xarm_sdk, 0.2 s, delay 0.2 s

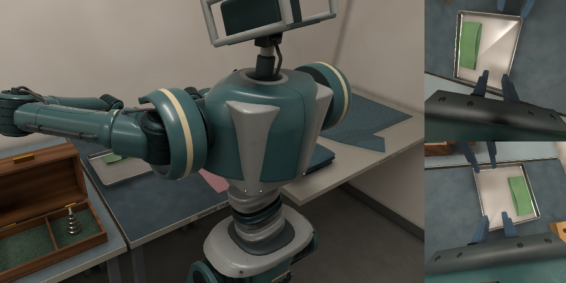R 473 59 116, 23 53 -82, 96 0 28, 29. L 474 189 115, 27 -18 -95, -96 -1 -27, 29. Base. Camera -458 453 718, 71 -48 -51, -54 -84 5
right.set_servo_cartesian([473.2, 59.1, 115.8, 161.3, -30.6, 99.8])
right.set_gripper_position(223)
left.set_servo_cartesian([473.7, 189.0, 115.4, -163.9, -9.8, -92.4])
left.set_gripper_position(227)
base.move(0.0, 0.0, 0.0)

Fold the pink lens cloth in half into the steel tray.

right.set_servo_cartesian([395.4, 21.3, 123.6, 170.8, -31.6, 94.9])
left.set_servo_cartesian([394.7, 147.6, 124.9, -172.2, -10.1, -90.9])
left.set_gripper_position(240)
base.move(-0.2, 0.0, 0.0)
